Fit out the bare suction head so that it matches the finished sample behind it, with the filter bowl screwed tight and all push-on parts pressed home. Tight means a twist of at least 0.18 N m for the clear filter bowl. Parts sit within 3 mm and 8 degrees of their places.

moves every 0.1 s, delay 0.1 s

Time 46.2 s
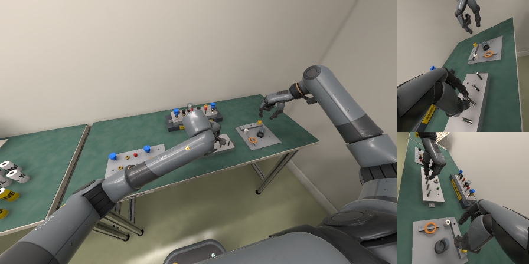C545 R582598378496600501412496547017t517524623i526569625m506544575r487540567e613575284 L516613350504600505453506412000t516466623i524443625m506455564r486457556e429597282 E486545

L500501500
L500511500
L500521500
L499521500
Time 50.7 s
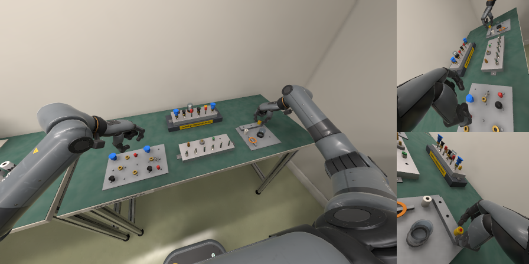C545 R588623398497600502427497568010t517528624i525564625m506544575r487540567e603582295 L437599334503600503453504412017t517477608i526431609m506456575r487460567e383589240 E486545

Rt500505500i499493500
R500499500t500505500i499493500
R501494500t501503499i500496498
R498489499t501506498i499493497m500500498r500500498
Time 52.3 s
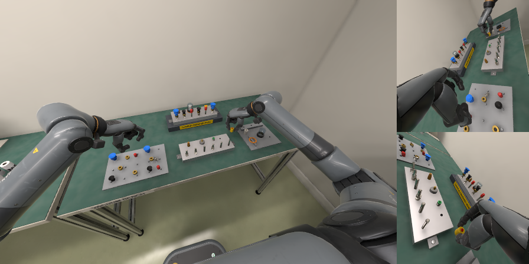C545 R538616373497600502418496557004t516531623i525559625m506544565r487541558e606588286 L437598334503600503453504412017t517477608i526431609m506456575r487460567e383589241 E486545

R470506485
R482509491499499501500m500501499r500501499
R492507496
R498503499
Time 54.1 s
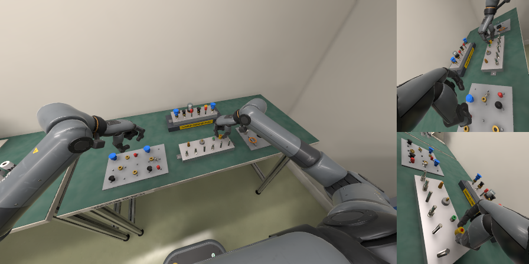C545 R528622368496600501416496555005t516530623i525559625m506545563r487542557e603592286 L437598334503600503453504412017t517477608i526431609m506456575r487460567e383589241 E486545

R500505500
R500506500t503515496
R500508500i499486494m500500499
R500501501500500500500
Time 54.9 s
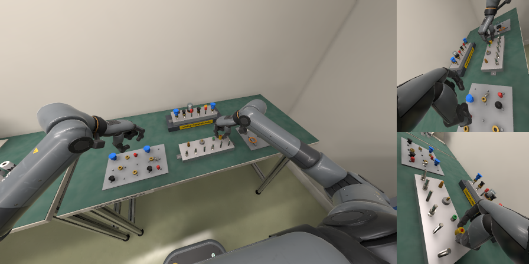C545 R528623368496600501417496555004t516531623i524558625m506545563r486543557e603592286 L437598334503600503453504412017t517477608i526431609m506456575r487460567e383589241 E486545

hold
R500501500500502500500t503514496i499487495 L496512494500499500500i500499500
R500501500500504500500t501506498i499494498 L493525487500498500500t500502500i500497500
Rt500499500i500501500 L491536483500497500500
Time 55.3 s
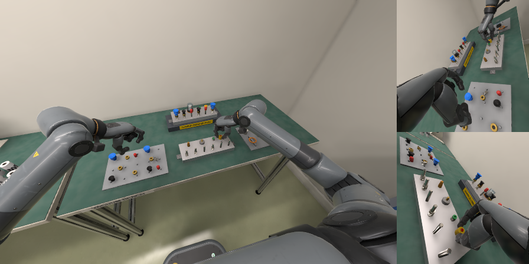C545 R528623368496600501418496557005t516531623i524558625m506545563r486543557e603592285 L435604331503600503454504411018t517477608i526430609m506456575r487460567e382590235 E486545

R500500500i500501500 L491542483500496500500
Rt500498500i500502500 L492545484500496500500
R502497500t501498500i500502500 L494542485500496500500
R512487501500497500500t501496500i501504500 L494535488
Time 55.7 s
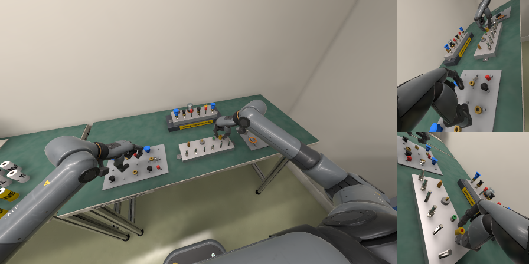C545 R528622368496600501419496558008t516528623i525561625m506545563r486543557e604592285 L432622324503600503459504409020t517479608i526428609m506456575r487460567e384595221 E486545

R525480501500493500500t501491500i501512499m500499505r500498504 L495526492500498500500
R541485501500490499500t501487500i502516498m500498507r500499505 L498515496
R552495500500488500500t500484500i502519499m500498508r500499505
R554501501499486500500t500488500i501513500m500500506r500499506
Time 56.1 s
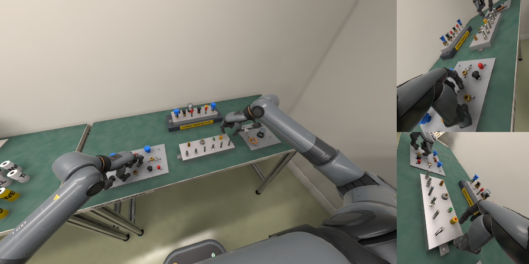C545 R544617368496600501411496546028t517516624i526578624m506543569r487542561e610586282 L431629322503600503461504408020t517479608i526428609m506456575r487460567e386596217 E486545

R553504501499486500500t500493500m500501505
R551506502500486500500t500498500i500501501r500499504
R549508501500487499500
R535513500500491499500m500500501
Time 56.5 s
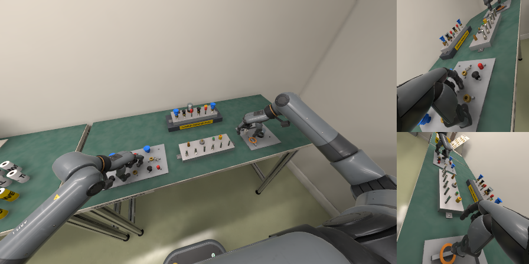C545 R566619368496600501404496527038t517509624i527584625m506544574r487540566e612583280 L431629322503600503461504408020t517479608i526428609m506456575r487460567e386596217 E486545

R518518499499495499500
R506514499
hold
R500500500500500500500
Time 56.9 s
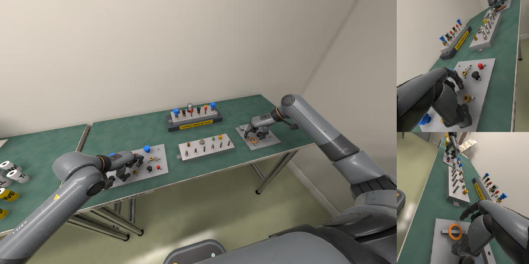C545 R570624368497600500403497523038t517510624i527583625m506544575r487540566e612584279 L431629322503600503461504408020t517479608i526428609m506456575r487460567e386596217 E486545

hold
hold
L501504499t500497500i500503500
L502508498t500495500i499505500
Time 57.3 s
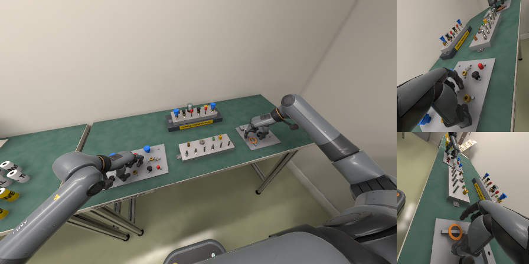C545 R570624368496600500403496523038t517510624i527583625m506544575r487540566e612584280 L431629322503600503461504408020t517479608i526428609m506456575r487460567e386597216 E486545

L502508499
L501506500i499505500
L500504500i499505500
Lt500499500i499505500
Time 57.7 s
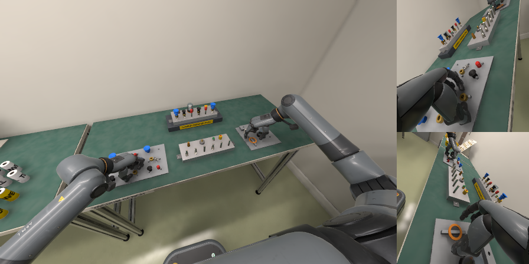C545 R570624368496600500403497523038t517510624i527583625m506544575r487540566e612584280 L431632322503600503461504408012t517474608i526435609m506456575r487460567e387597216 E486545

Lt500498500i500505500
Lt500497500i500505500
Lt500496500i500505500
L500499500t500496500i500505500
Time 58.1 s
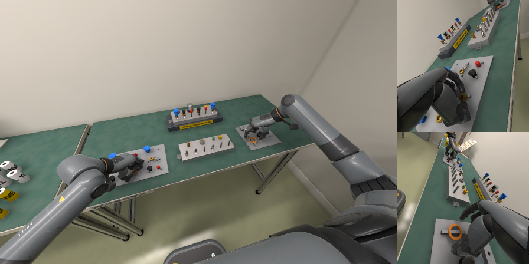C545 R570624368496600500403497523038t517510624i527583625m506544575r487540566e612584280 L431632322503600503461504408007t517472608i525440609m506456575r487460567e387597216 E486545

L501495500t500500499i500501499
L503490501t501498498i500503497m500500499r500500498
L516485505t501497498i500504497m500500497r500500497
L530483510
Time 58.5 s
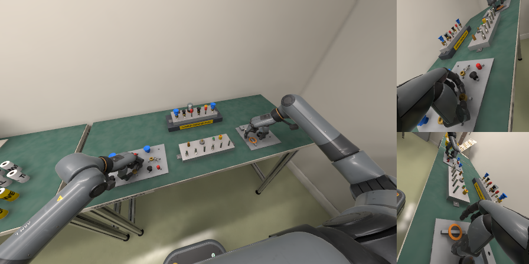C545 R570624368496600500403497523038t517510624i527583625m506544575r487540566e612584280 L434628323503600503461504408006t517471607i525442608m506456574r487459565e387598219 E486545

L542483515t500496499i499505498m500500497r500500497
L548483517m500500497r500500497
L551483518m500500497
L550483518t501496499m500500497r500500497
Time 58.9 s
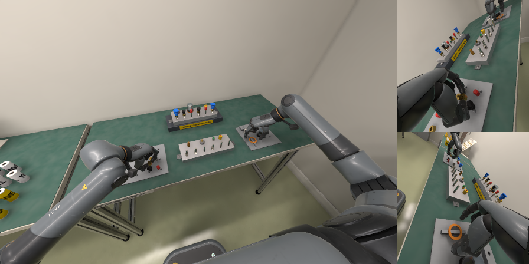C545 R570624368496600500403497523038t517510624i527583625m506544575r487540566e612584280 L454621329503600503461504408005t517470607i525442609m506456570r487459562e392603237 E486545

L549484518
L549486517m500500497r500500497
L548488516
L544490515
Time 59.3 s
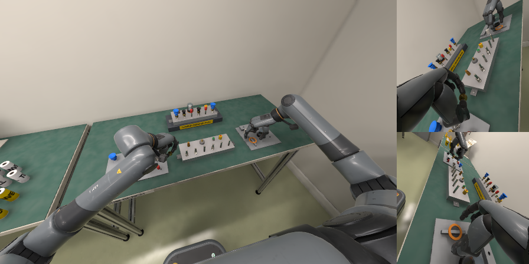C545 R570624368496600500403497523038t517510624i527583625m506544575r487540566e612584280 L475615337503600503461503408005t517470607i525442609m506456566r487459559e403604257 E486545

L532499512m500500497r500499498
L521507507
L509507502
L502503500m500499499r500498499
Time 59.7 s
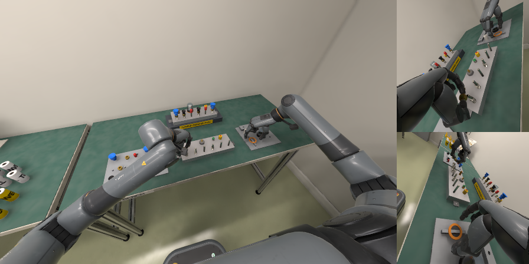C545 R570624368496600500403497523038t517510624i527583625m506544575r487540566e612584279 L485616340502600503461503408005t517470607i525442609m506456564r487459557e410605263 E486545

hold
hold
L500500500
L502501501
L503502502
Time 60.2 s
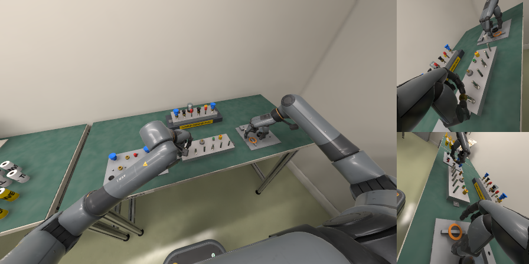C545 R570624368496600500403497523038t517510624i527583625m506544575r487540566e612584280 L485617341503600503461504408006t517470607i525442609m506455563r486457556e410605263 E486545

L504502503
L502504502
L501505501
L500505500
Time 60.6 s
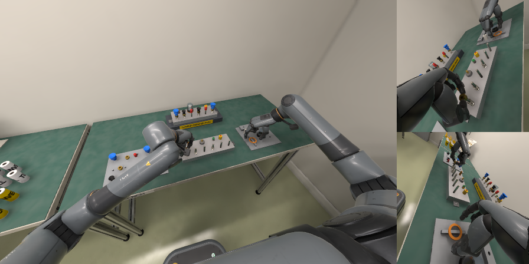C545 R570624368496600500403497523038t517510624i527583625m506544575r487540566e612584280 L486618342503600503461504408006t517470607i525442609m506455563r486457556e411605264 E486545

hold
hold
hold
R500504498t500504500i499495500 L499505500t501498499i500503499
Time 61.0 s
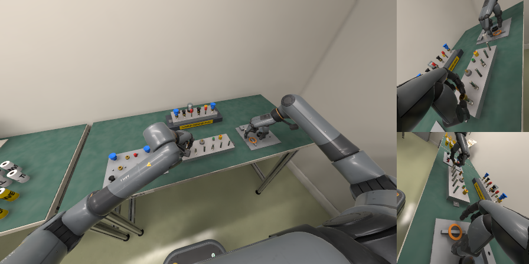C545 R570624368496600500403497523038t517510624i527583625m506544575r487540566e612584280 L486619342503600503461504408006t517471607i525442609m506455563r486457556e411605263 E486545

R499508496 L499509500t500499500i500501500
R499508497 L500509500t500501500i500499500
R500506499t500503500i499495500 L500506501t499502500i500498500
R500504499t500503500i499495500 Lt500503500i500498500
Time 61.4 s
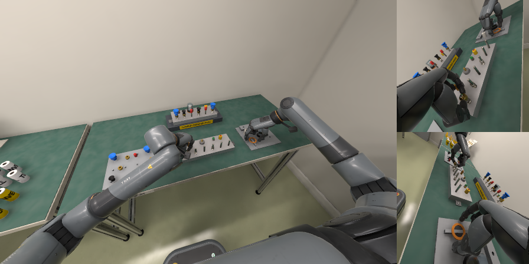C545 R570627367496600500403497523031t517513624i526578625m506544575r487540566e612585278 L486622342503600503461504408008t517472608i525441609m506455563r486457556e411606262 E486545

Rt500503500i499494500 L498499500t500503500i500497500
Rt500504500i499494500 L489490498500501500500t500507501i501491499m500501504r500501503
Rt500504500i499494500 L478482497t500504500i501491500m500500506r500503506
Rt500504500i499494500 L466479495500502500500t500502500m500500507r500502507
